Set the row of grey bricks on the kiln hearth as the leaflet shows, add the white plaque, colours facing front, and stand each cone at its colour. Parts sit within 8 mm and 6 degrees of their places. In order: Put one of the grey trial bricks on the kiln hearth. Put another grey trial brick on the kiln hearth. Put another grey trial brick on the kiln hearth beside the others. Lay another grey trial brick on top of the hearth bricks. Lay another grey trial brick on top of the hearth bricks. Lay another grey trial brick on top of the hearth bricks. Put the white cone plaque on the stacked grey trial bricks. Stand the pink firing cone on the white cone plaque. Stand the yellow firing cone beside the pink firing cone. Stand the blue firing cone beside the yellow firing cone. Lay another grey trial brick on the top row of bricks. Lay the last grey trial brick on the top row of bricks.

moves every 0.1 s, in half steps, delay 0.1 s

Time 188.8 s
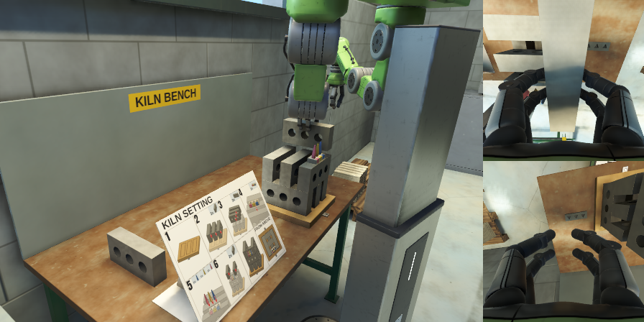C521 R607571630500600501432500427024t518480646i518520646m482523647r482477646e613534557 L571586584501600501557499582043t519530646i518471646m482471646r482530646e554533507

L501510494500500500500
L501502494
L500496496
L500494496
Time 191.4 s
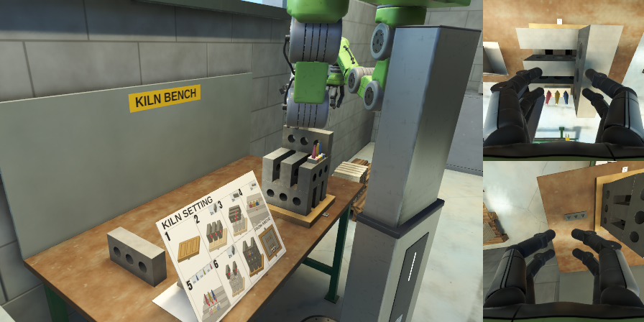C521 R607571630499600501432500427024t518480646i518520646m482523647r482477646e613534558 L553579570501600501557498582066t519541646i518459646m482459646r482541647e544535491

L412526430
L414532431
L413536433
L413536433
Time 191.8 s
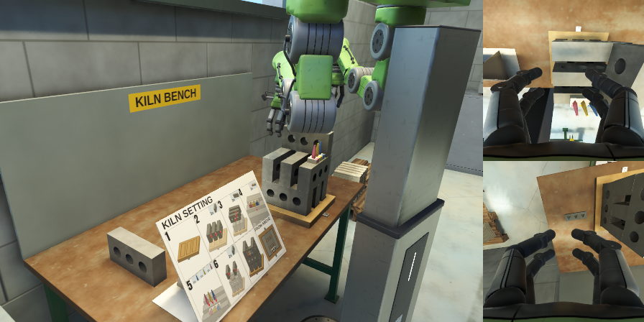C521 R607571630499600501432500427024t518480646i518520646m482523647r482477646e613534558 L536584558501600501557498582066t519541646i518459646m482459646r482541647e539538481

L412538435
L413538438
L415540439
L415542439
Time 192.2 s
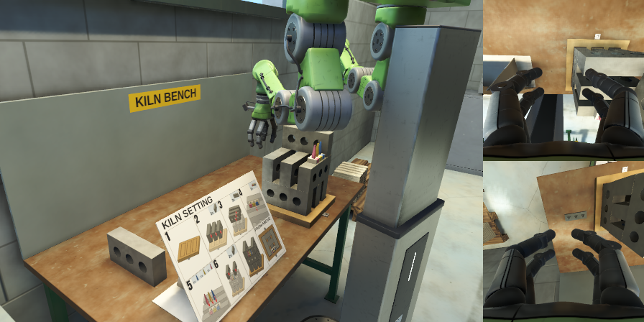C521 R607571630499600501432500427024t518480646i518520646m482523647r482477646e613534558 L516593543501600501557499582066t519541646i518459646m482459646r482541647e535545468

L415544439
L416544437
L416544437
L418542438
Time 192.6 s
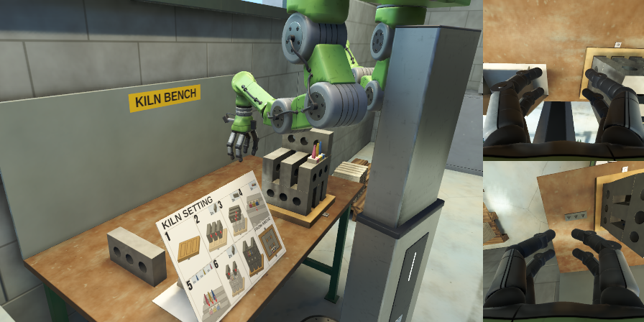C521 R607571630499600501432500427024t518480646i518520646m482523647r482477646e613534558 L498602531501600501557499582066t519541646i518459646m482459646r482541647e534549461

L419540436
L420538434
L418538433
L417538431
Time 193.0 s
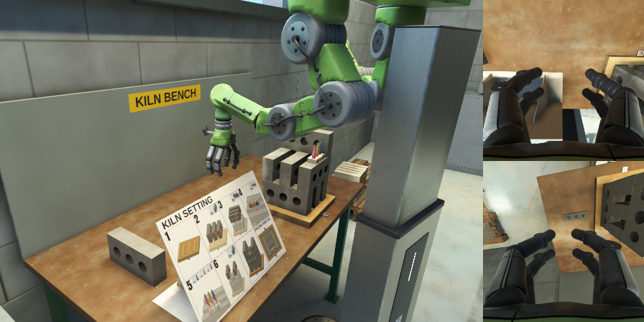C521 R607571630499600501432500427024t518480646i518520646m482523647r482477646e613534558 L480611517501600501557499582066t519541646i518459646m482459646r482541647e531552459

L420538430
L421536428
L422532426
L422530424499498502500
